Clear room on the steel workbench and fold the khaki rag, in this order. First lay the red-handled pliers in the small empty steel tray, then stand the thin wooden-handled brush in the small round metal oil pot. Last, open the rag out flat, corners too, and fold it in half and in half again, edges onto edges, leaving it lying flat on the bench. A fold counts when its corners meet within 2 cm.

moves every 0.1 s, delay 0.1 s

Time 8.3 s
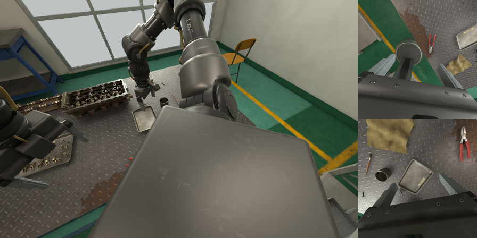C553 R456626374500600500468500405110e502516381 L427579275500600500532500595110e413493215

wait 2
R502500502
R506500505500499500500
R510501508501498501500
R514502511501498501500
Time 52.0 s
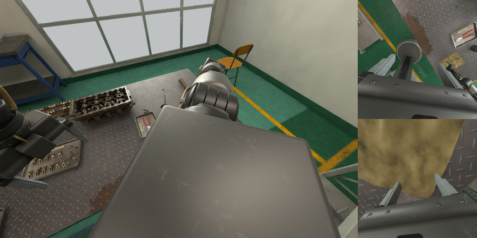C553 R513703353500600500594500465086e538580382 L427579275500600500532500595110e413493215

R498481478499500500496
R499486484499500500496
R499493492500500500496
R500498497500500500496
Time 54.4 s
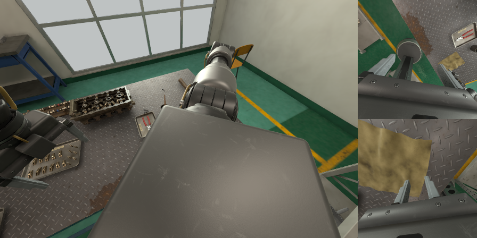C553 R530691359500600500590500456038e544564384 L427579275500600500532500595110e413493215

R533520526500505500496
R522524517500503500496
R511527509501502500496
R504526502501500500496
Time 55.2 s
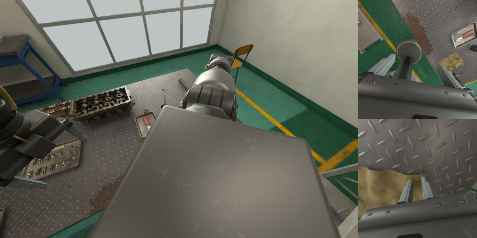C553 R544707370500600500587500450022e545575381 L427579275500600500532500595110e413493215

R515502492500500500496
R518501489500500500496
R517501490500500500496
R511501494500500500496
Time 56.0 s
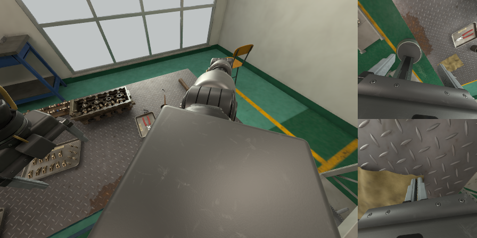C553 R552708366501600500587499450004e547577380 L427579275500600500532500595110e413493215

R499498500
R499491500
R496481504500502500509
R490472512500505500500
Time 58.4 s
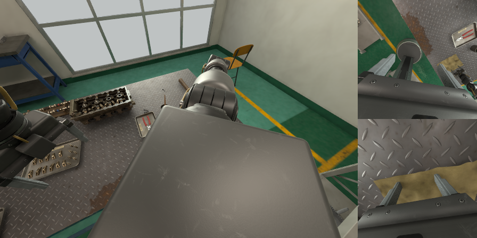C553 R533709388499600500559500419085e542577382 L427579275500600500532500595110e414493215

R501503499501500500510
hold
R500503499
hold
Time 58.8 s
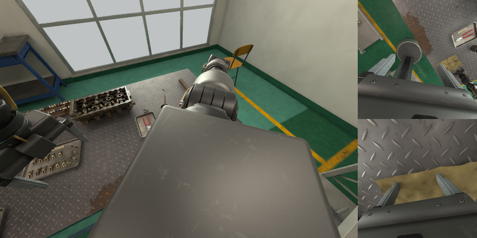C553 R533709388500600500559500419095e542577382 L427579275500600500532500595110e414493215

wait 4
R500495499
R500485498500499501497
R496471496500498500500
R492463491500496500496
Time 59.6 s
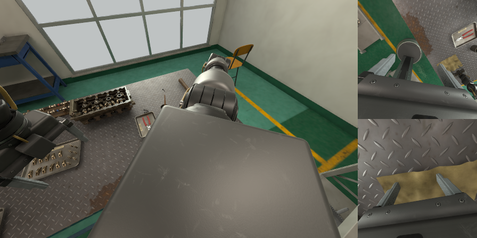C553 R533707388500600500559500419095e542574382 L427579275500600500532500595110e413493215

R488466487501487500496
R486476485500478500500
R483486483500472500496
R480491482500471500500
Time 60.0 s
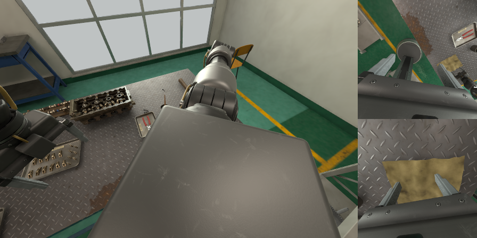C553 R529694383500600500571500430088e543563384 L427579275500600500532500595110e414493215

R478495477500470500496
R476496475500471500500
R475497474500471500496
R476499475500471500500
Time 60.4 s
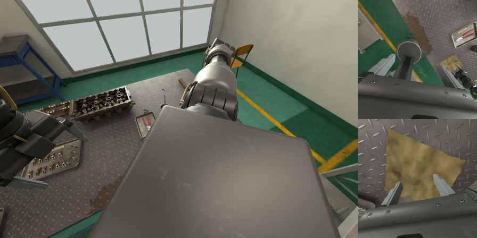C553 R520691375499600500593501464080e542563384 L427579275500600500532500595110e413493215

R478500478500471500496
R480501480500471500500
R481501481500471500496
R480502480500471500500e489514500
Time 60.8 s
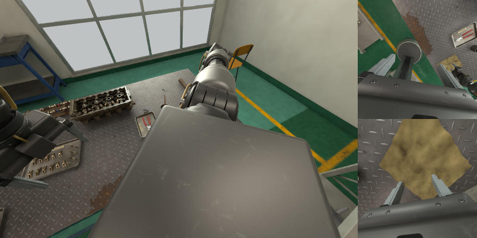C553 R512691366499600500600501503072e541567384 L427579275500600500532500595110e413493215

R480502479500472500496
R481502481500474500500
R486502485500480499496
R489502489500486500500
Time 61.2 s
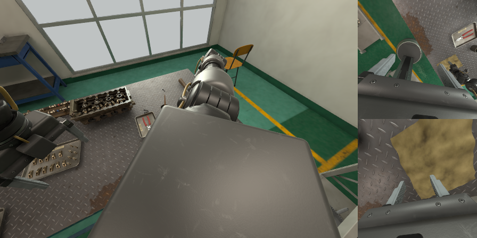C553 R505692359499600500593501536064e537574384 L427579275500600500532500595110e413493215

R495501494500493500496
hold
R500500500500500500496
hold
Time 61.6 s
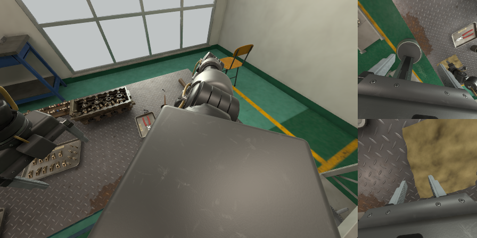C553 R501693355500600500585500552056e535576384 L427579275500600500532500595110e413493215

R500500500500501500496
hold
R500500500500500500496
hold
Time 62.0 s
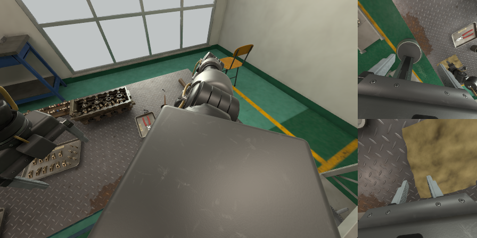C553 R501693355500600500586500551048e535576384 L427579275500600500532500595110e413493215

R500499500500500500496
hold
R500500500500500500496
hold
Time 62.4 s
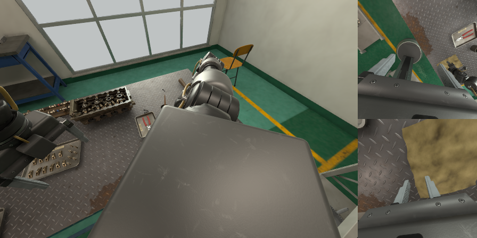C553 R501693355500600500586500552040e535576384 L427579275500600500532500595110e413493215

R500503500500500500496
R499510500
R498519500
R498527500
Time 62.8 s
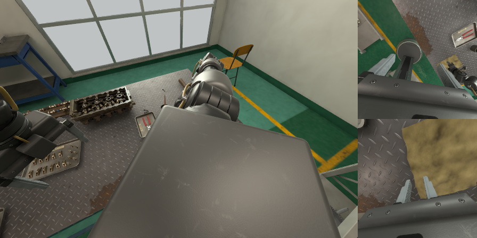C553 R501694356499600500586500552032e534577384 L427579275500600500532500595110e413493215

R497529500
R497526500
R498519500
R500514500
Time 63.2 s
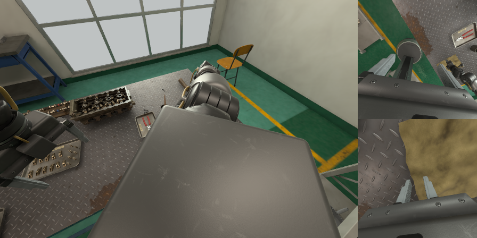C553 R500705356500600500586501552032e532586381 L427579275500600500532500595110e413493215

R500510499
R500505500
R500502500500500500497
hold
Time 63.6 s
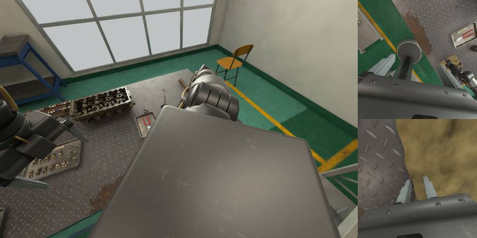C553 R500709356500600500586500552032e531589380 L427579275500600500532500595110e413493215

hold
hold
hold
R499502500500500500496
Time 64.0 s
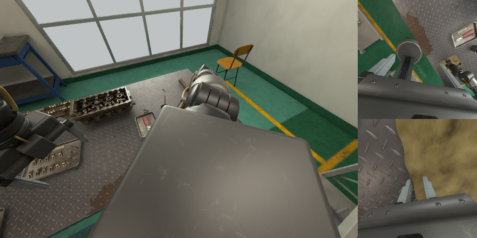C553 R500709356500600500586500552029e531589380 L427579275500600500532500595110e413493215

hold
R499502500500500500496
hold
R500502500500500500496
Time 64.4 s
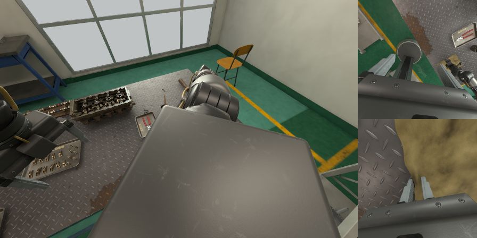C553 R500709356500600500586500552021e531589380 L427579275500600500532500595110e413493215

hold
R500502500500500500496
hold
R500502500500500500496
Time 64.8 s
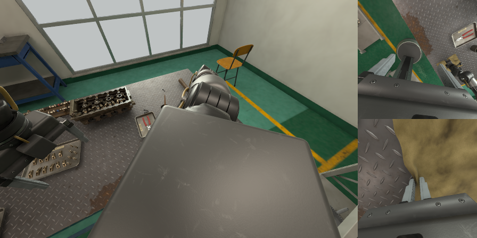C553 R500709356500600500586500552014e531589380 L427579275500600500532500595110e413493215

hold
R500502500500501500497
hold
R500502500500500500497
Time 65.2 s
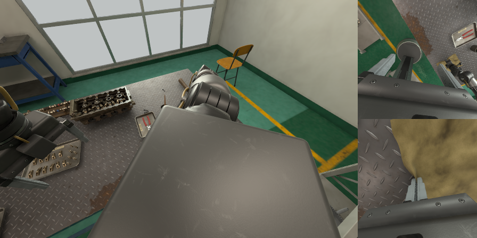C553 R500709356500600500586500551003e531589380 L427579275500600500532500595110e413493215

hold
hold
R500502500500500500505
R501499501499500500500
R504492503498500502500
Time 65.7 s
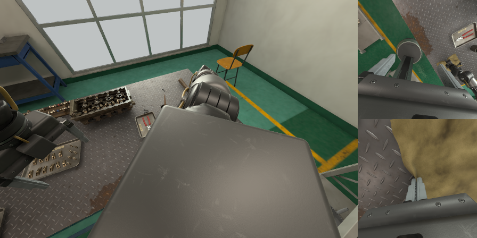C553 R500709356500600500586500552003e531589380 L427579275500600500532500595110e413493215

R508483506497500505500
R513474508495500508500
R517469510492500512500
R518468511488500517500
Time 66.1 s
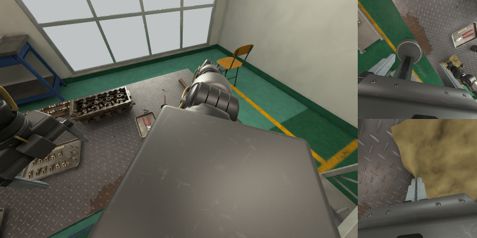C553 R503703357494600497585507552003e536581382 L427579275500600500532500595110e413493215

R519472513486500521500
R522477515485499524500
R525483518486498525500
R528491520487497524500
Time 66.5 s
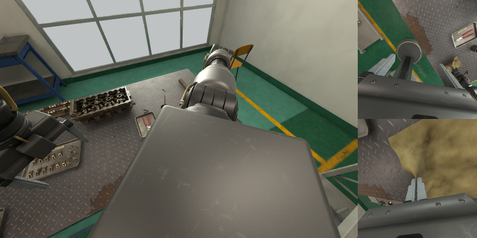C553 R510693363470593480580536548003e543566384 L427579275500600500532500595110e413493215

R529499519490496519500
R532508519494497511500
R531516518
R528523518
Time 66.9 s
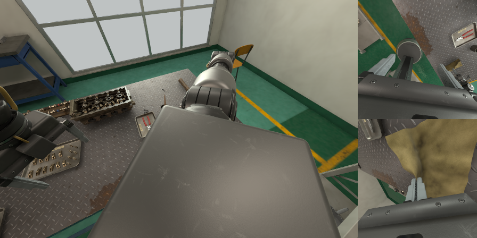C553 R520691370450580466566560544003e547572381 L427579275500600500532500595110e413493215

R524525515
R518523512
R512517508
R506509504
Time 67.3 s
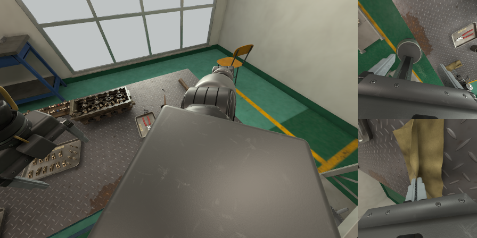C553 R531700377449579465565562544003e551586375 L427579275500600500532500595110e413493215

R502503501
hold
R499500500
hold
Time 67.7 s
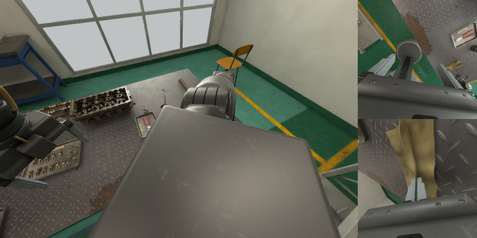C553 R532702378449579466565562544003e551589373 L427579275500600500532500595110e413493215

hold
hold
R505500503
R509500506500501500500
R513501508500502500500
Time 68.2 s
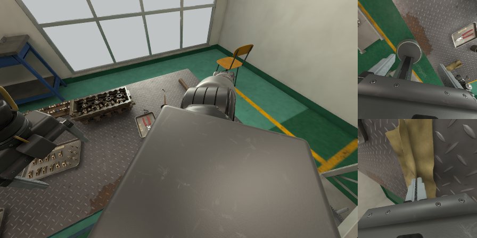C553 R534702379449579466566561544003e552590373 L427579275500600500532500595110e413493215

R514503508
R512506506
R507508504500501501500
R503506501
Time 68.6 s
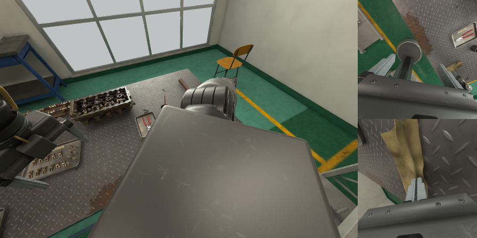C553 R538704381449579466566561543003e555594369 L427579275500600500532500595110e413493215

R501503501
hold
hold
hold
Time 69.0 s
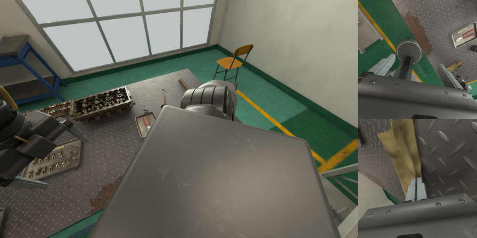C553 R539705382448579467566562542003e556598366 L427579275500600500532500595110e413493215

hold
R500499499500500500517
hold
R500500500
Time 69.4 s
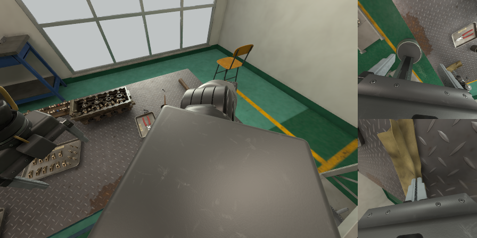C553 R539705382448579467566562542004e556598366 L427579275500600500532500595110e413493215

hold
R500500500
hold
R500499500
R502494501
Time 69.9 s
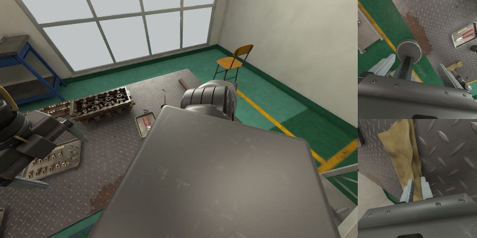C553 R539705382448579467566562542020e556598366 L427579275500600500532500595110e413493215

R505486503
R506476508500502498500
R503470511500505497505
R498474513499512494500
